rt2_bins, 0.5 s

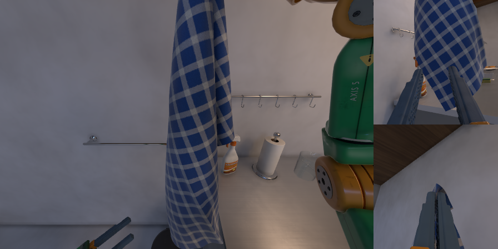R 397 -36 1740, 45 59 67, 79 -62 2, 2. L 341 172 1112, 48 -81 34, -86 -51 -1, 37. Head 0 25. Camera 146 2 1536, 91 0 -42, 0 -100 0

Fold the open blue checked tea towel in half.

0 129 124 128 111 107 82 255 125 122 126 128 128 128 137 128 128
